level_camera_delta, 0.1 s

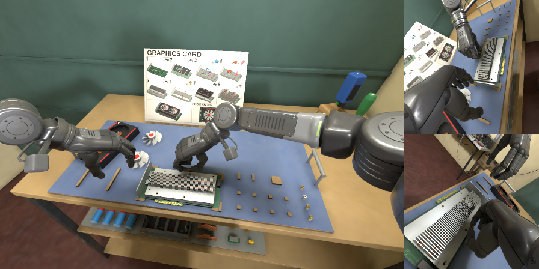R -50 477 353, -9 100 -1, -99 -9 -11, 0, tips 17 35 106, 19 56 108, 7 43 71, -10 40 63, -22 39 57. L -235 394 302, 0 100 0, -85 1 -53, 58, tips 15 -10 124, 21 -83 126, 4 -83 125, -12 -84 122, -27 -85 109. Base. Camera 515, -1 68 74, 100 2 0

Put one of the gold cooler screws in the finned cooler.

R501502499t500501500i500498499m500500500r500500500l500500501 L500500500500500500501t500500500i500499500m500500500r500500500l500500500 B500500500
